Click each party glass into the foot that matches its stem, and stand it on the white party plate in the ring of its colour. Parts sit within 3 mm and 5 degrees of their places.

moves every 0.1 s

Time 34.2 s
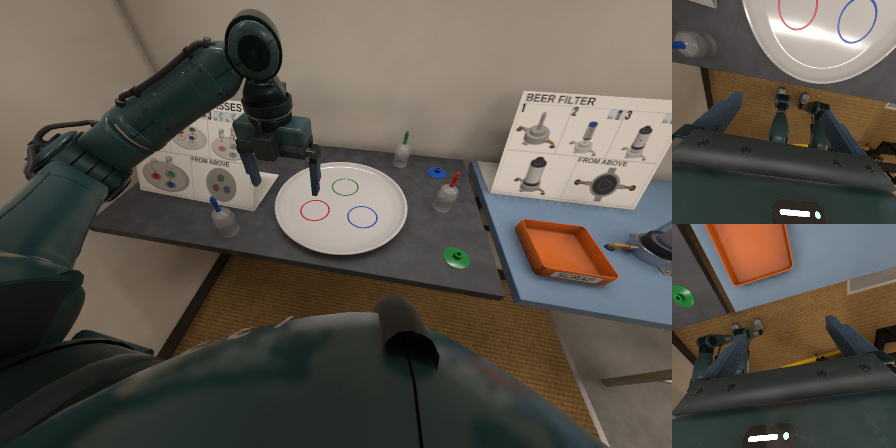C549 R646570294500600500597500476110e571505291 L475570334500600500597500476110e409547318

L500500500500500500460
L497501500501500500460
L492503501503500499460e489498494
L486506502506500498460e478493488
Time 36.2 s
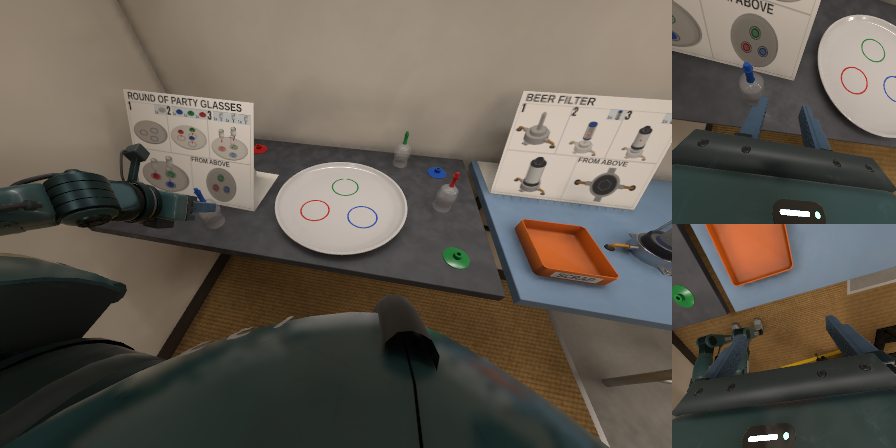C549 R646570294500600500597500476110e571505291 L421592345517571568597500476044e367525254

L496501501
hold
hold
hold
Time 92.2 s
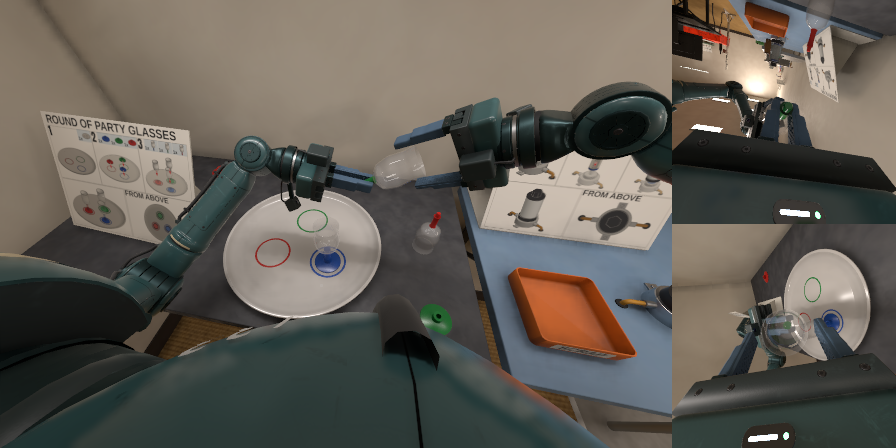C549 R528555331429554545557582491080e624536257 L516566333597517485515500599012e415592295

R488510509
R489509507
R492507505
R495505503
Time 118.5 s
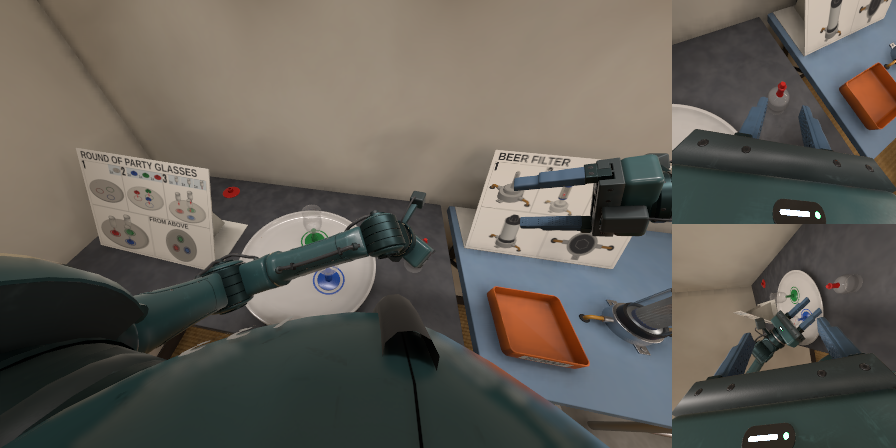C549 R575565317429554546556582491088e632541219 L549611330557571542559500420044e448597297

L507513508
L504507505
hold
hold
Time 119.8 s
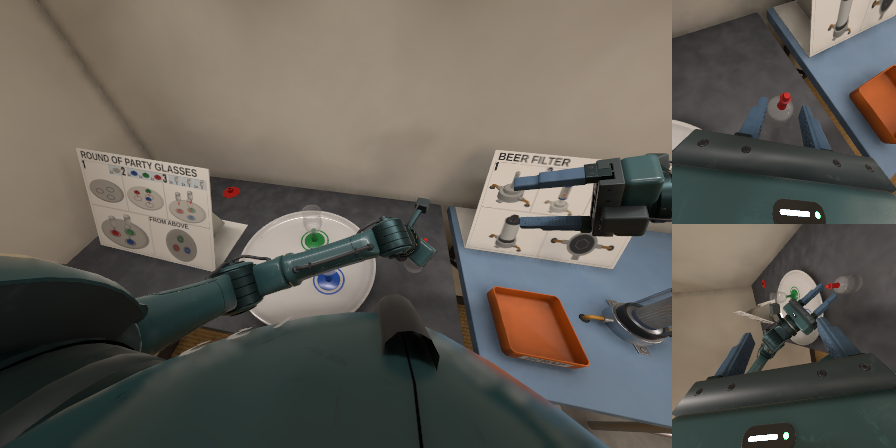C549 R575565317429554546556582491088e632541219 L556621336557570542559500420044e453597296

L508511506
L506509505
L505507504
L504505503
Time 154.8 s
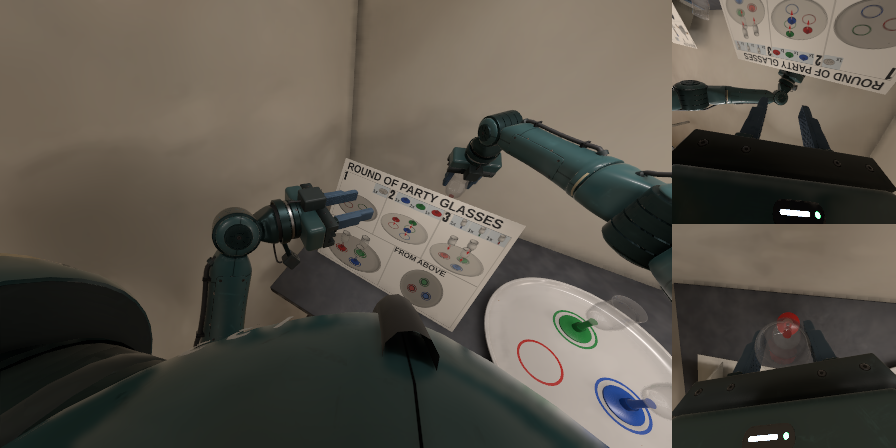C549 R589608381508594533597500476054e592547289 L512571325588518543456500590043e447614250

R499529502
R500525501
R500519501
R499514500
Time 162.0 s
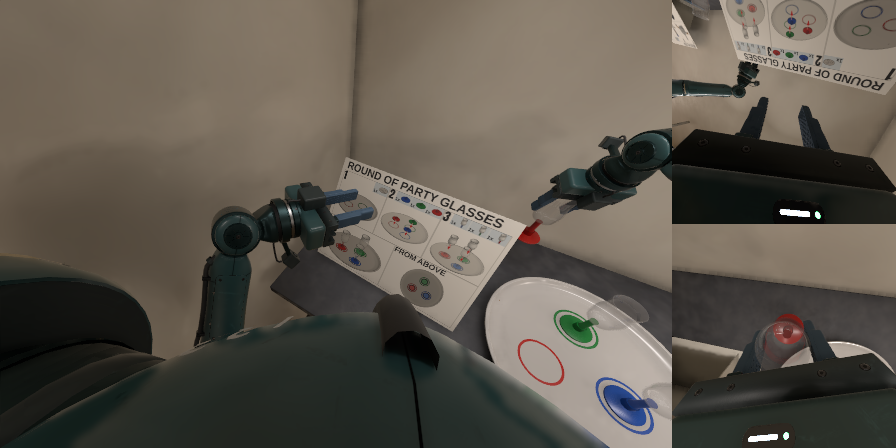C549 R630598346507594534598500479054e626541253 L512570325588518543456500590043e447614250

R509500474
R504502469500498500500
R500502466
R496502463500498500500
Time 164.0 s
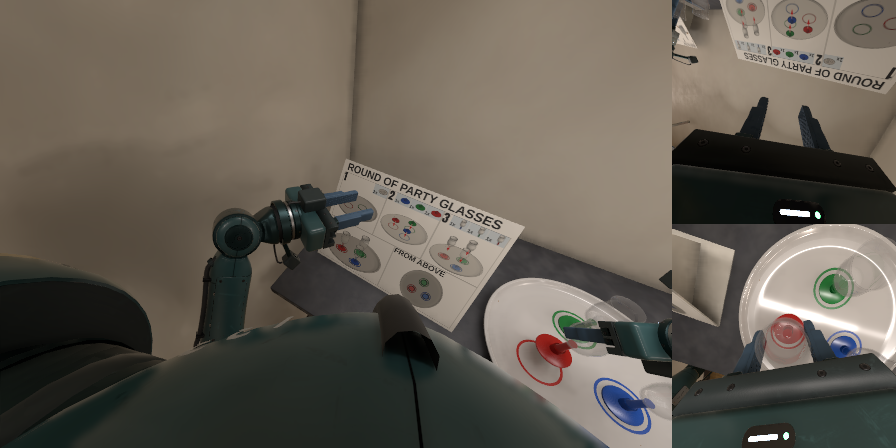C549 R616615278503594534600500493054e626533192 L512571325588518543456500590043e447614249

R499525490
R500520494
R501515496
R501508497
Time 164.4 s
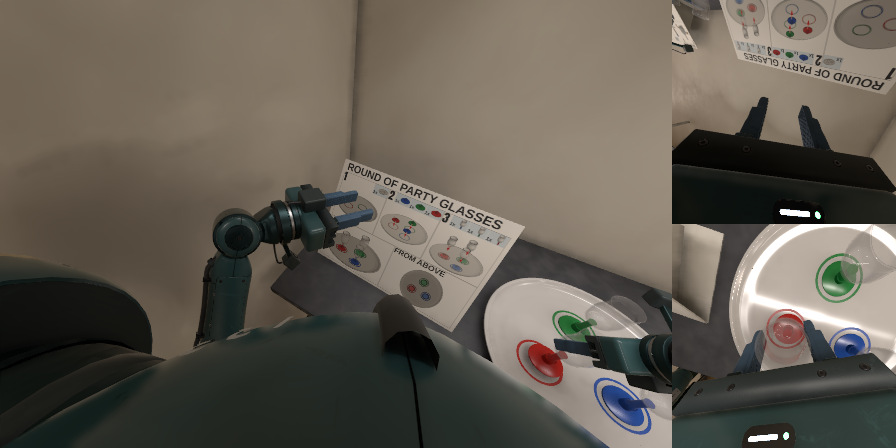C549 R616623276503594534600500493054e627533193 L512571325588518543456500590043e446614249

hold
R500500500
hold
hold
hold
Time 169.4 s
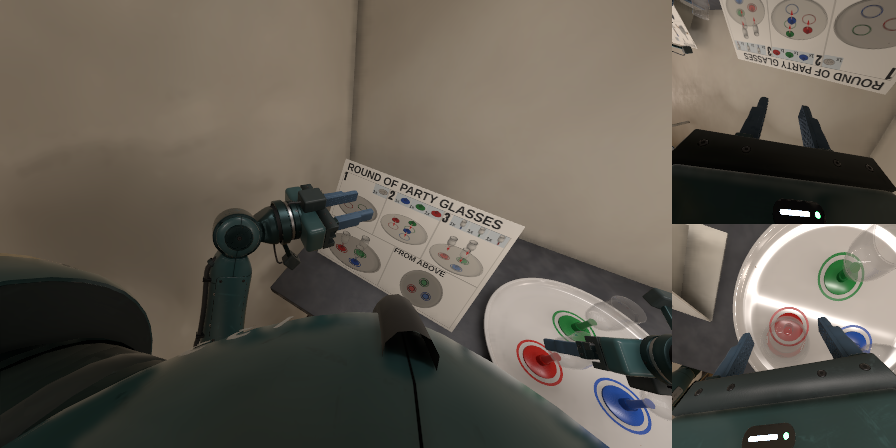C549 R615620275503594534600500493091e626533192 L512571325588518543456500590043e446614249

R500475498
R500473497
R500472497
R501473496498500501500
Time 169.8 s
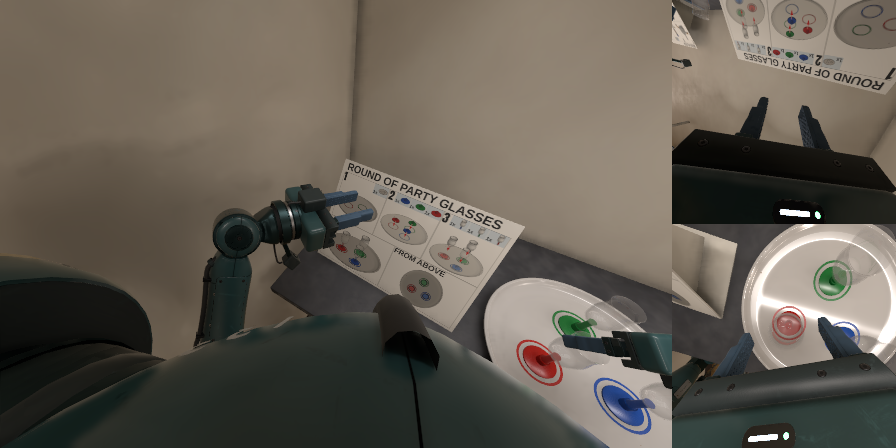C549 R615609274503594534600500493091e624530187 L512571325588518543456500590043e447614249

R502474494495501501500
R503474491492502501500
R504474488491503501500e498501496
R505475486491503501500e498503497
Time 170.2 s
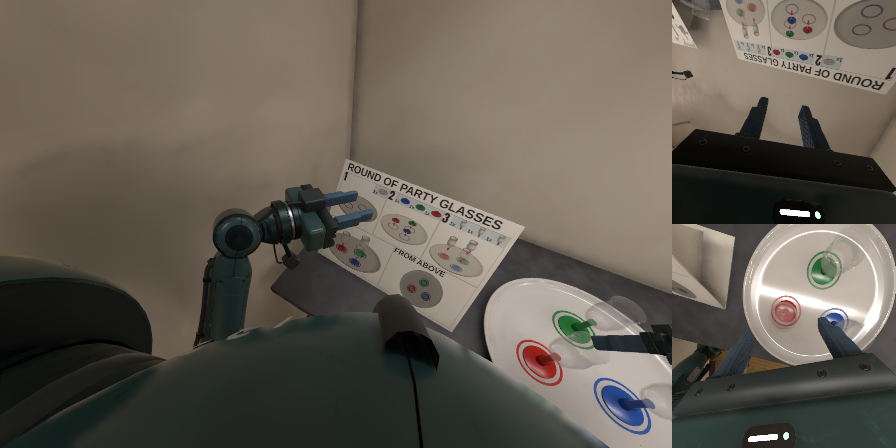C549 R616598270502597523599501489091e622530184 L512571325588518543456500590043e447614249

R506476484490503501500
R506478484491503501500
R506481486492502501500
R505485488494502501500
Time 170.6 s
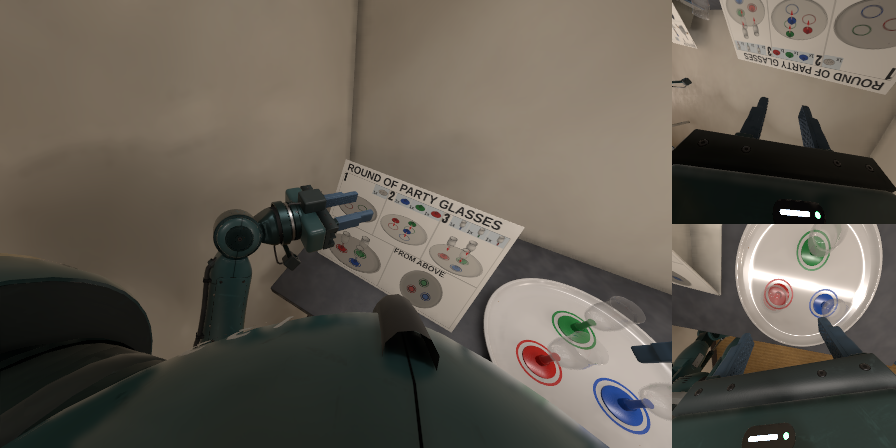C549 R618589263501599511599501486091e621530182 L512572325588518543456500590043e446614249

R504489491495501500500
R502494494497501500500
hold
R500500499
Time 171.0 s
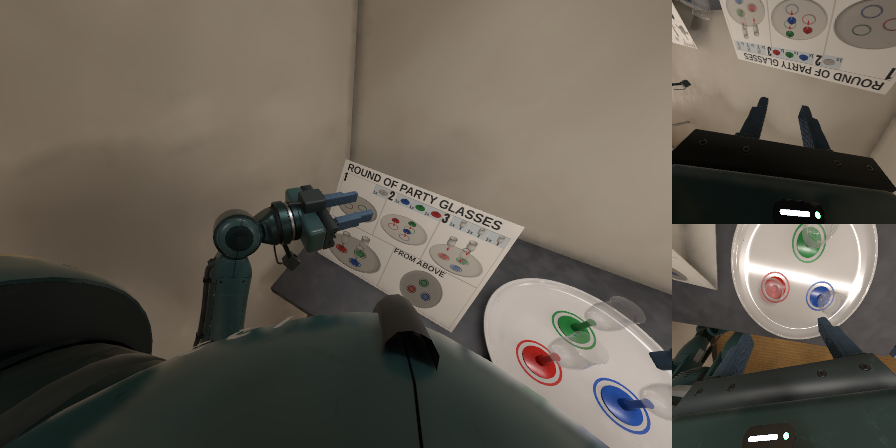C549 R619587261501600508599500485091e621530182 L512572325588518543456500590043e446614249

hold
hold
hold
hold
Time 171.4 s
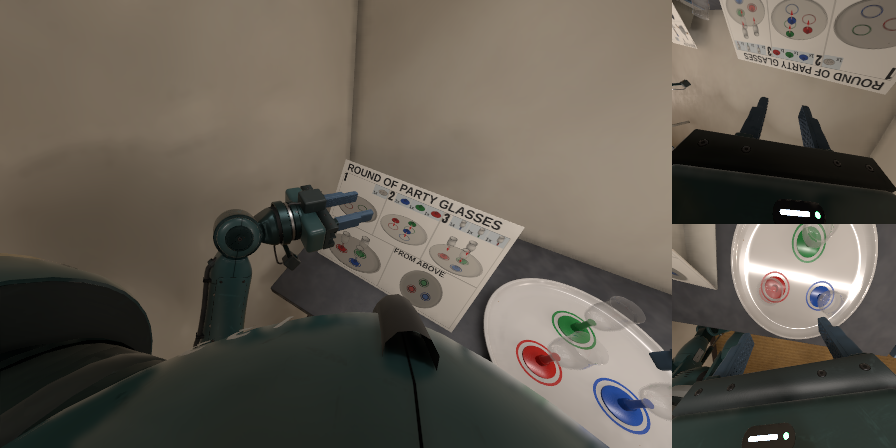C549 R619587261501600508599500485091e621530182 L512572325588518543456500590043e446614249

hold
hold
hold
hold
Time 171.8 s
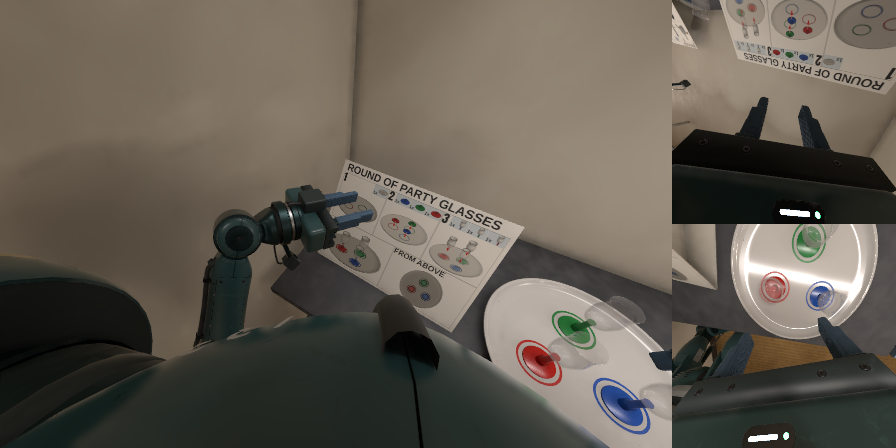C549 R619587261501600508599500485091e621530182 L512572325588518543456500590043e446614249

done
